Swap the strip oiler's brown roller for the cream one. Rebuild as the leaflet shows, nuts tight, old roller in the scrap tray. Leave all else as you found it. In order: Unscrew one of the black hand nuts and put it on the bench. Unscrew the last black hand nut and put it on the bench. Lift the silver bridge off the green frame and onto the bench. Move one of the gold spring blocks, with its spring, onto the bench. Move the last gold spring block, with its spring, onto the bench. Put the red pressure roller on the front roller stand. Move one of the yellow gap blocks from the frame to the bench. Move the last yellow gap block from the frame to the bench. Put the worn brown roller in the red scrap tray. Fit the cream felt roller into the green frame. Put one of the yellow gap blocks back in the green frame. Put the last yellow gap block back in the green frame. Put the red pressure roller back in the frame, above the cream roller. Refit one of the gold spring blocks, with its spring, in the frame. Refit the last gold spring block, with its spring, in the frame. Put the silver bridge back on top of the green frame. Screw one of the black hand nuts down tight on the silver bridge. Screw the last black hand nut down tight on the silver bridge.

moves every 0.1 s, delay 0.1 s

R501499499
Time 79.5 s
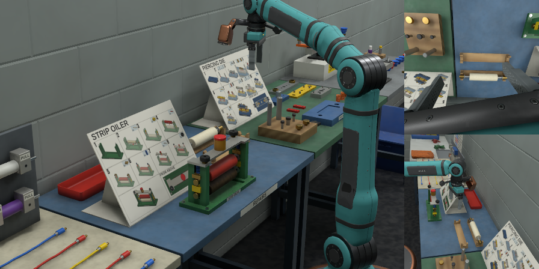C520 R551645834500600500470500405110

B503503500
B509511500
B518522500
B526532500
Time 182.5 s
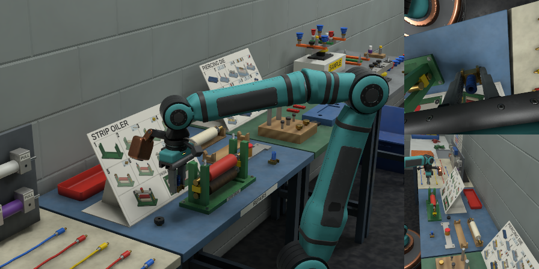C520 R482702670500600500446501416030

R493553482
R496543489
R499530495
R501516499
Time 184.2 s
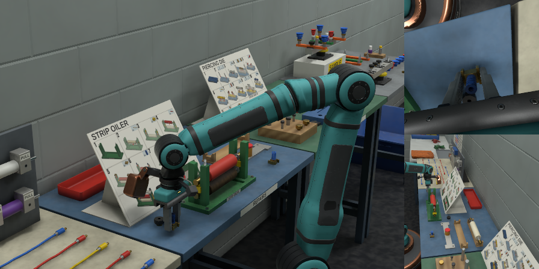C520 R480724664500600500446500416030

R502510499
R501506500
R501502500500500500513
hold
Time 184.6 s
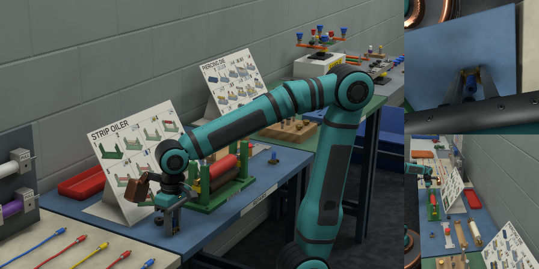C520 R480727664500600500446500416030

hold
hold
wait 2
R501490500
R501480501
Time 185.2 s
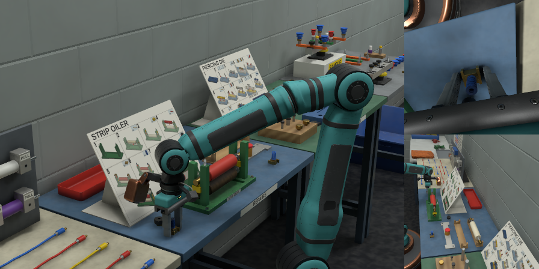C520 R480727664500600500446500416043

R501465501
R503455503500498501515
R512450510501491501500
R524451519501483502500
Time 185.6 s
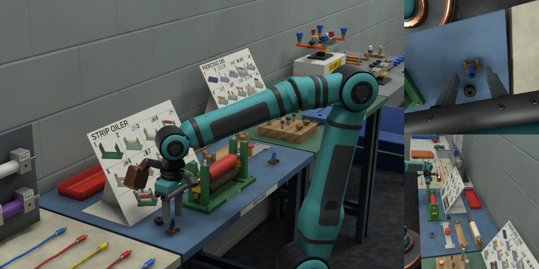C520 R481712665499600500449500414058

R533454528502477503500
R538456533502473503500
R540457534502471503500
R540458535501470504500
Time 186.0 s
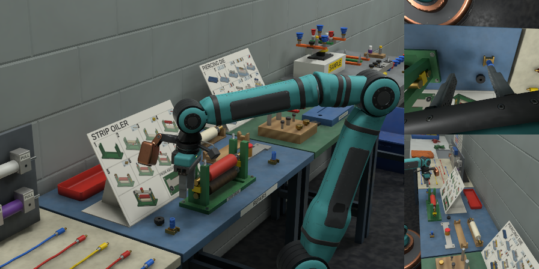C520 R494696676495600501479500402058

R539462538500469504500
R537467541500468504500
R530478541500470504500
R523488540500473503500
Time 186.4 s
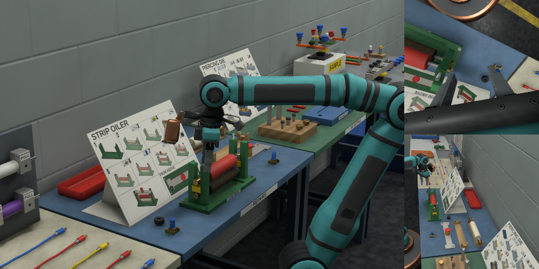C520 R507684691490599497519499402058

R517496540500475503500
R512503541500476503500
R509509541500477503500
R507513542500478502500
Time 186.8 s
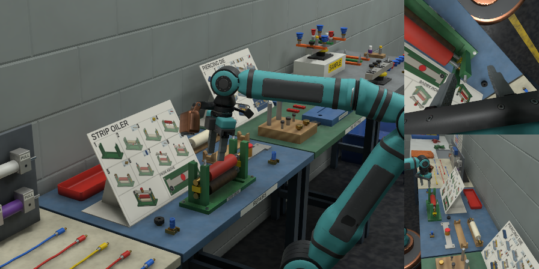C520 R512684705486599492548500412058

R506515544499477502500
R505516545499476502500
R505518546499476502500
R506522546499476501500
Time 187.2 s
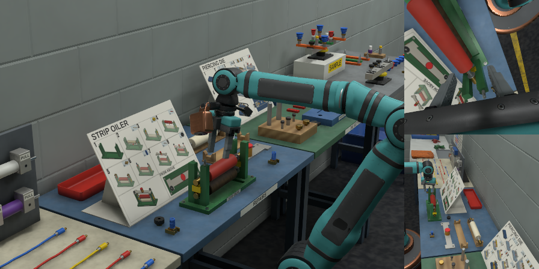C520 R514690721486598487572501431058

R506528541499479501500
R504536528499486500500
R502539514
R500535504
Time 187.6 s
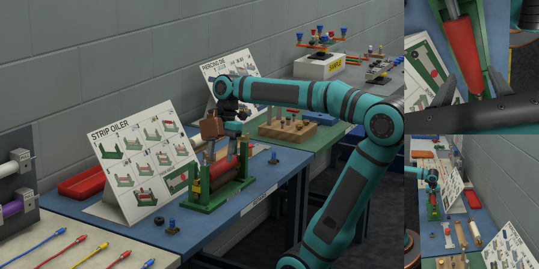C520 R515701732488598482584500446058

R500526501
R501514500
R501505500
hold
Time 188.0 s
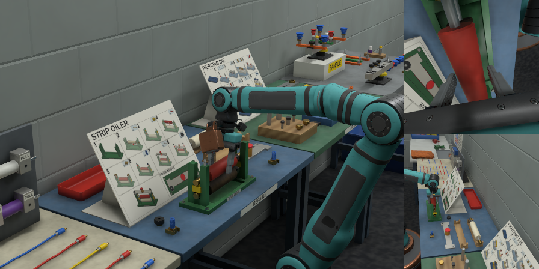C520 R515708732489598483584500446058

R500499500500500500460
R500499500500500500460
R501499500500500500460
R501499500500500500490
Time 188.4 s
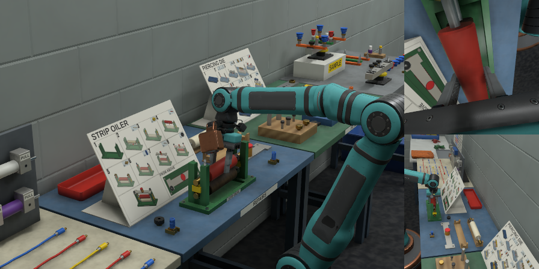C520 R515708732489598483584500446043

R501499500500500500490
R501499500500500500490
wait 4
R501491500
R501482500
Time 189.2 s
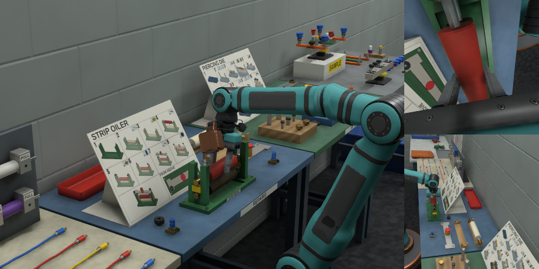C520 R515708732489598482584500446043

R501469500
R501458500
R501454500
R501454500
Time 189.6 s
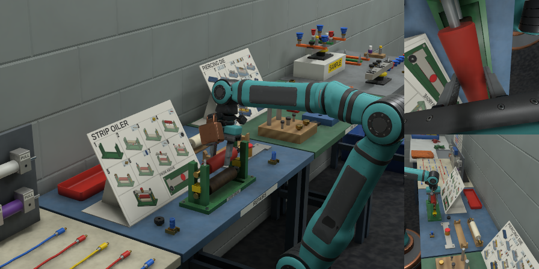C520 R515697732489598483584500446043

R501456501
R501458505
R503465521
R505473539
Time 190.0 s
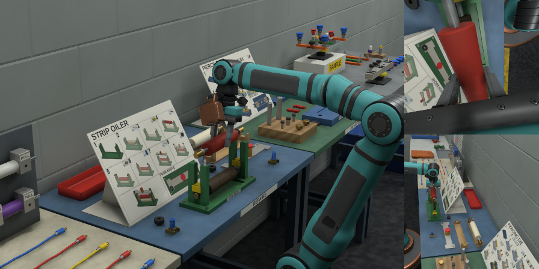C520 R516682734489598483584500446043

R506484555
R507492562
R508497565
R509498566
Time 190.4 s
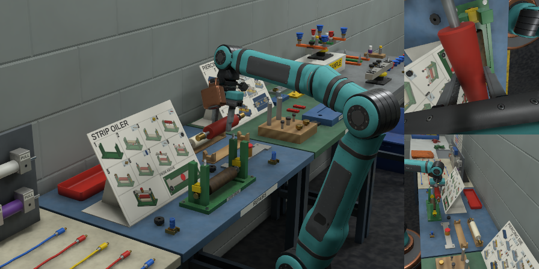C520 R517677753488598482584500446043

R509499566
R509501566
R508506565
R508511564
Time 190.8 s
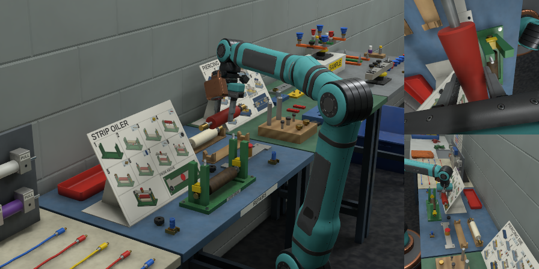C520 R520678777489598482584500446043

R508519561
R508525559
R507533555
R507536553
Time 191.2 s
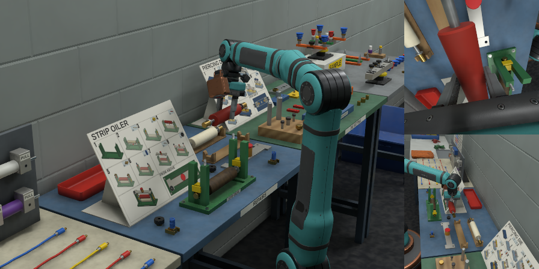C520 R522685799489598482584500446043

R507538551
R507539550
R506541546
R505541541
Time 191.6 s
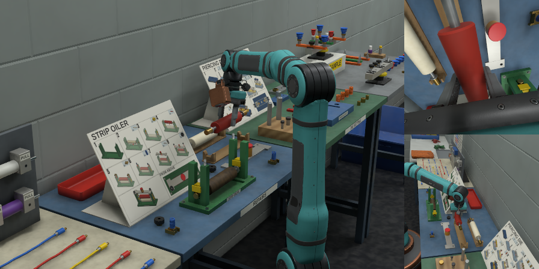C520 R524700818489598482584500446043

R504535527
R502527514
R501514503
hold
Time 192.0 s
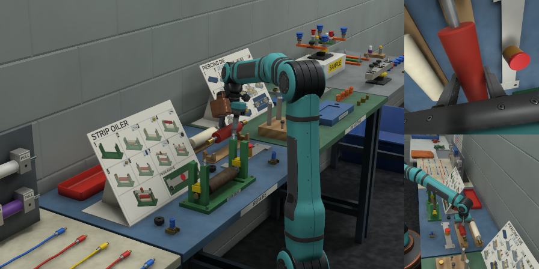C520 R525713827489598482584500446043

hold
R501497499
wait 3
R500497498
hold
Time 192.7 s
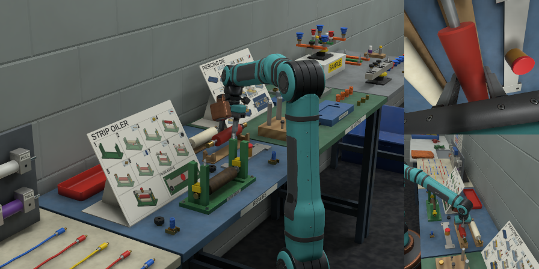C520 R525714827489598482584500446043

hold
hold
R501502499
R501507499
R501513499
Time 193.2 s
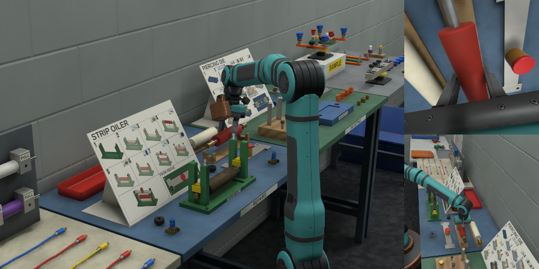C520 R525715827489598482584500446043

R501515499
R501514499
R501511499
R501506499
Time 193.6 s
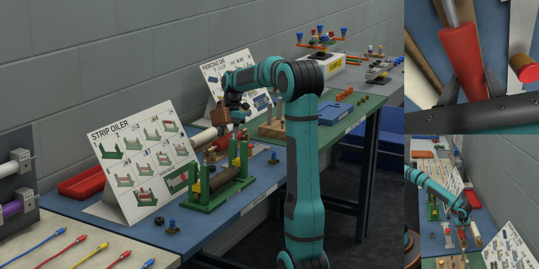C520 R525721827489598483584500446043

R501503498500500500515
hold
R501499499
hold
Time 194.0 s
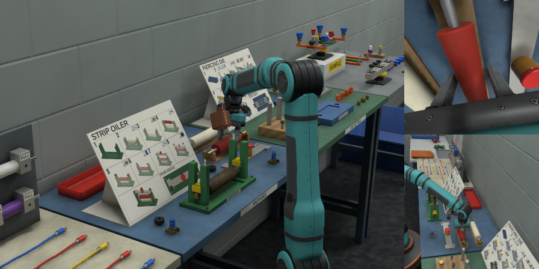C520 R525722827489598482584500446058

hold
hold
R500491499
R500481499
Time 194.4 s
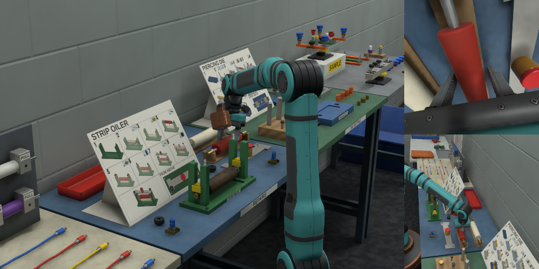C520 R525722827489598482584500446058

R501467497500501501500
R503459492499504501485
R506459478497511503500
R510466463494519505500
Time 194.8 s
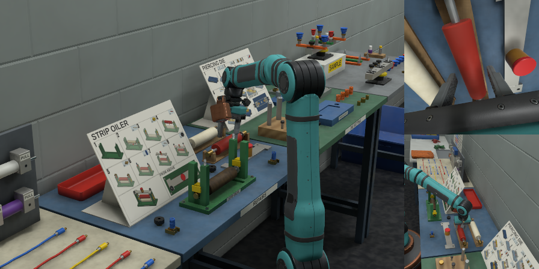C520 R526711826487598482583500444043

R513473451493525507500
R514476445492529509500
R514477443492530510500
R515477442493531511500
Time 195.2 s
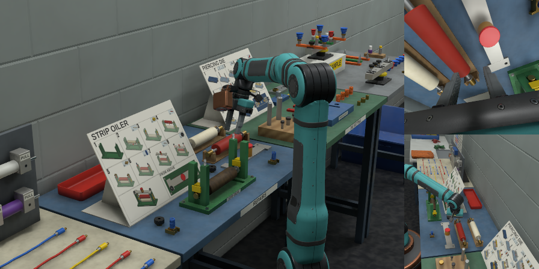C520 R530701809473594480561501420043

R515477443494531511500
R515477444495531512500
R515477445497531513500
R514477445498531513500
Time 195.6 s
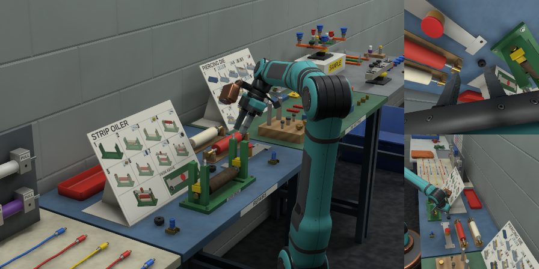C520 R536693788453587488525500403043

R510479448499532513500
R504481452500532513500
R496485458502533513500
R490489464504532513500
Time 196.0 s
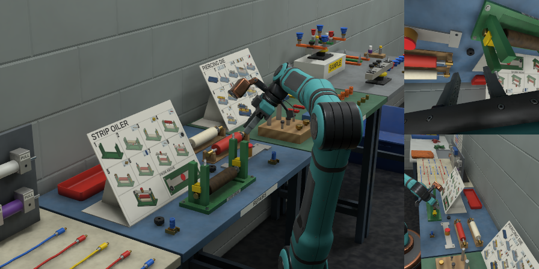C520 R538686770438578509485500401043

R486495472505530511500
R484502479505525509500
R488515488503517506500
R493528495502509504500
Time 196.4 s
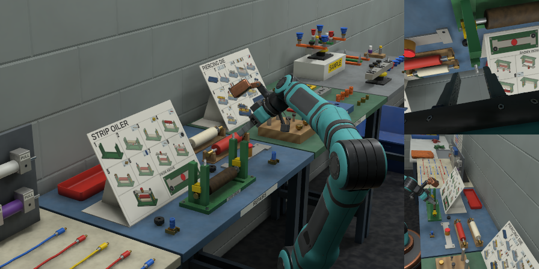C520 R533685760437569536451500413043

R497538500
R499541500
R500541500
R501540501
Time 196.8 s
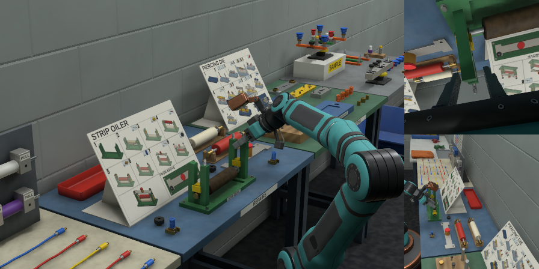C520 R532699759437567540446500416043

R501535501
R501527501
R501515501
hold
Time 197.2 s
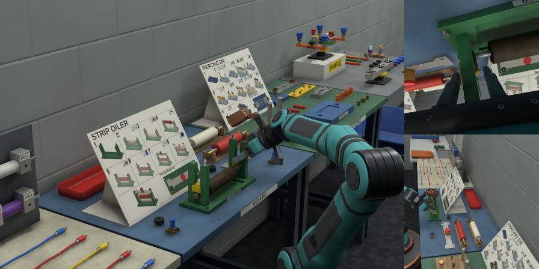C520 R532711759437567540447500415043

hold
R500500500500500500460
R500500500500500500460
R501499501500500500461
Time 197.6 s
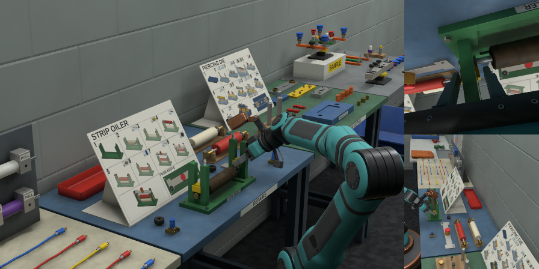C520 R532711759437567540446500416031

R500499500
hold
hold
hold
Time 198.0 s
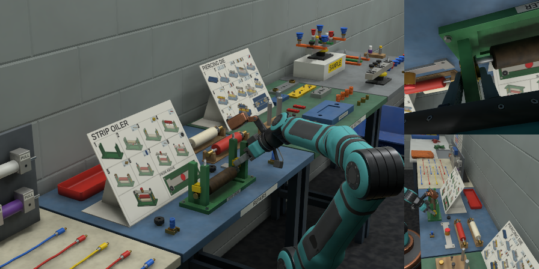C520 R532711759437567540446500416030

hold
R500492500
R500483500
R500472500
R500464500
R500460500
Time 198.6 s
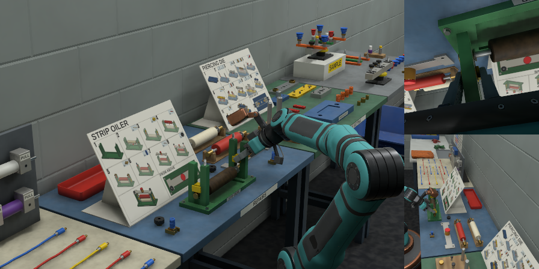C520 R532705759437567540446500416030

R500458500
R501458500
R502459499
R508465495
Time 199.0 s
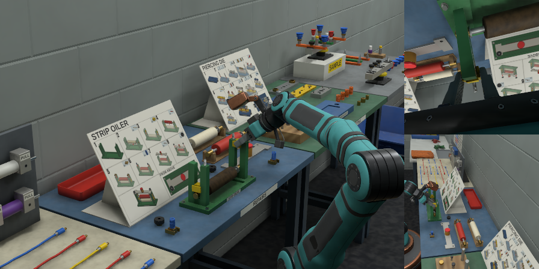C520 R532690759437567540446500416030

R516474490
R524488490
R529500492
R531507494
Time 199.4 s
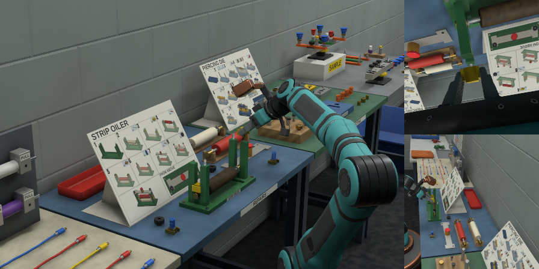C520 R538682756437566540447500415030

R532515501
R533523512
R532532522
R526538531
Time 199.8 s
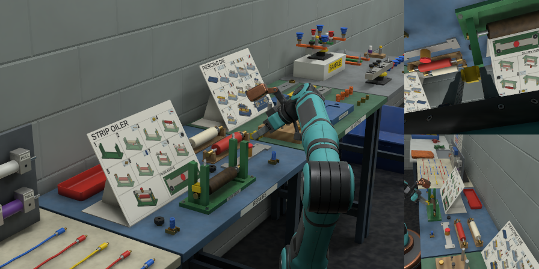C520 R549688757437566540447500415030

R518543537
R509546541
R503547541
R498547537
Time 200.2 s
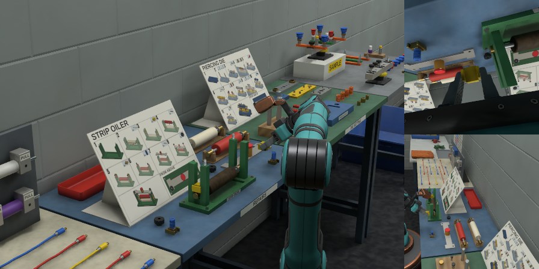C520 R555704770437567539447500415030

R496544531
R497536519
R499525509
R500513502
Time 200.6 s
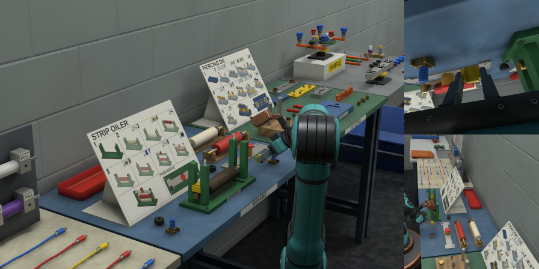C520 R553719780437567539447500415030

hold
hold
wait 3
R501499501
hold
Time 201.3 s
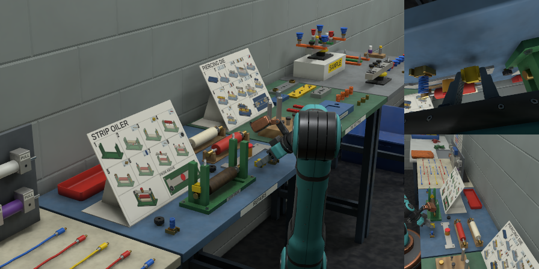C520 R553721780437567540447500416030

R502500501
hold
hold
hold
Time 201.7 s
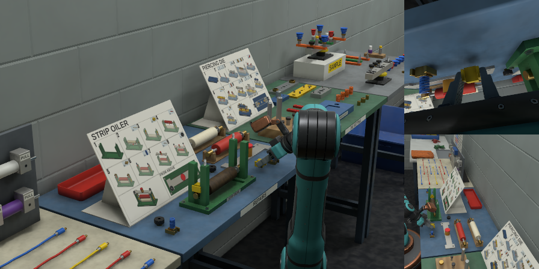C520 R553721781437567540446500416030

R501503500
R501507500
R501510500
R501510500
R501507500
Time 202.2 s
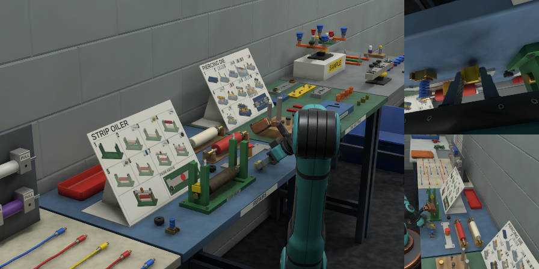C520 R553724781437567540447500415030

R501503500500500500513
hold
hold
hold
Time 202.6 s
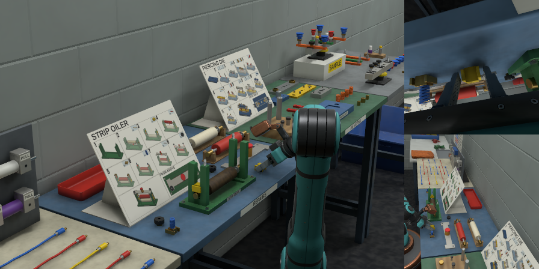C520 R553725781437567540446500416043

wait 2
R501491500
R501480499
R499464497
R496452493
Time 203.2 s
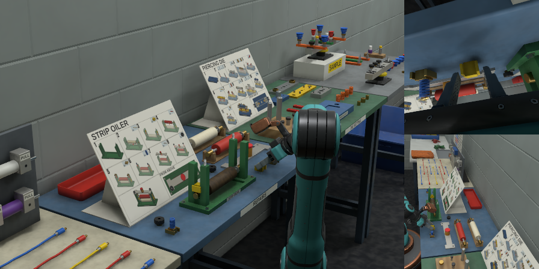C520 R553719780437567540446500416043

R490443487
R486440481
R483439477
R483439475
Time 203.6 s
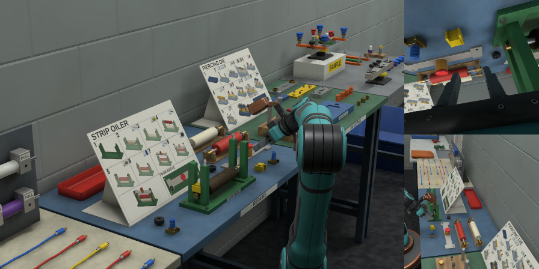C520 R549698774438567540446500416043

R482439474
R480442473
R477452469
R474463465
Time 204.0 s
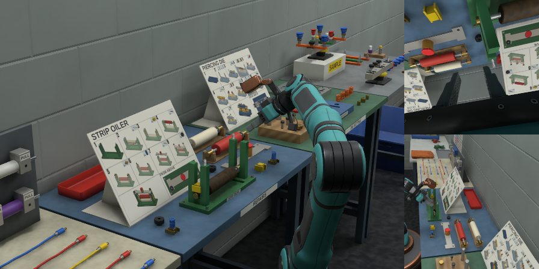C520 R541678764438567540446500416043

R475476465
R478488469
R480497473
R480502475
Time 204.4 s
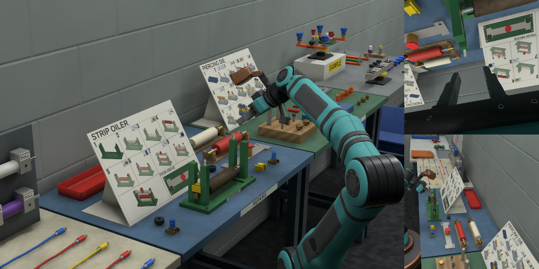C520 R533672752438567540446500416043

R481503476
R483505478
R484506479
R484506480
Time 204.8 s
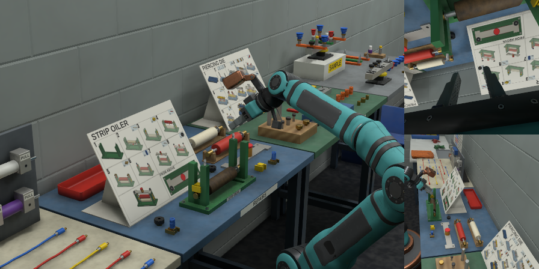C520 R526673743438567540446500416043

R484506480
R484506480
R484506480
R484506480
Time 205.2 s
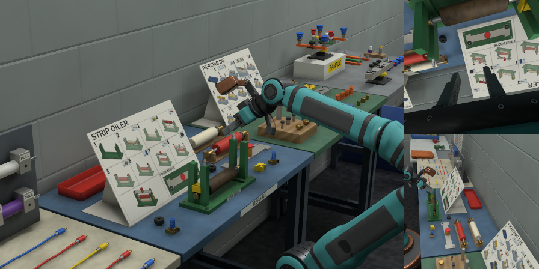C520 R521675736438567540446500416043

R484506480
R483506480
R483505480
R483506479
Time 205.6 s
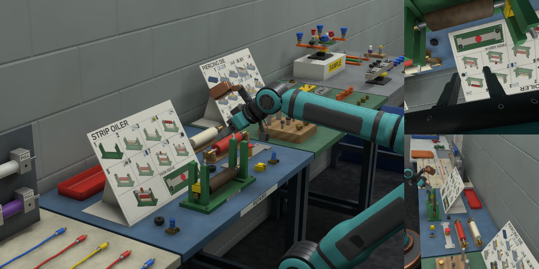C520 R515677728437567540446500416043

R483506479
R482506478
R482506478
R481507476
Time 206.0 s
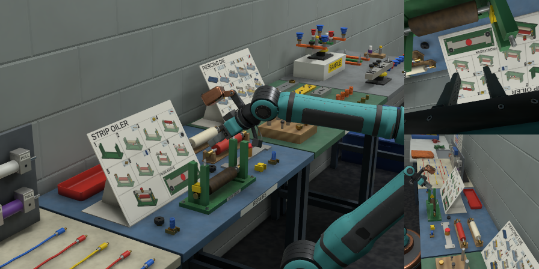C520 R509680721437567540446500416043

R480507474
R479508473
R479510473
R482519477
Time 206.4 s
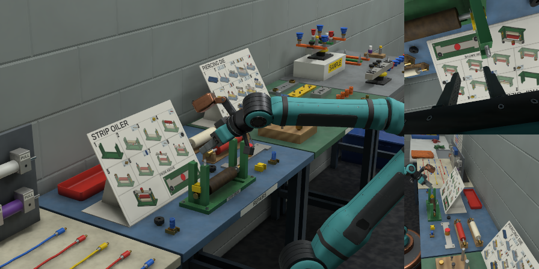C520 R502683711437567540446500416043

R486530483
R493539490
R497543495
R500544498
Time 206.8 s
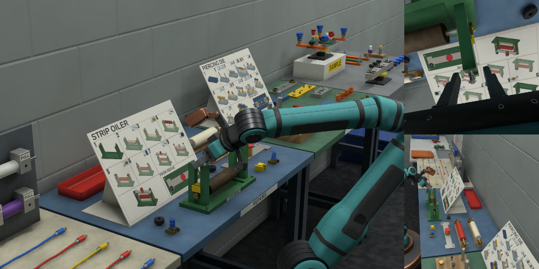C520 R499695707437567540446500416043

R500543500
R500537500
R500530500
R500518499
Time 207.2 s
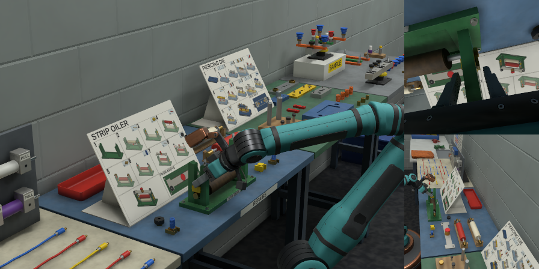C520 R499709707437567540446500416043

hold
hold
hold
R500500499500500500460
R500500499500500500460
